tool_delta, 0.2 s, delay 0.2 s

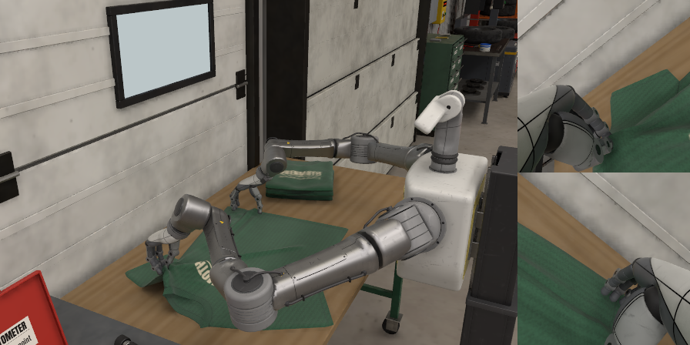R -49 867 1809, 0 100 0, -91 0 42, 85, tips 10 0 134, 25 102 135, 7 102 135, -12 102 132. L -264 801 1298, 0 100 0, 88 0 -47, 0, tips 20 -56 130, 23 -66 137, 5 -59 135, -11 -54 132. Base. Camera 1697, 0 37 93, 100 1 0

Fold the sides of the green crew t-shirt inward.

R500500506500500500501t500500501i500500500m500500500r500500500 L500500500t502476485i498527488m500510495r500500500 B500500500
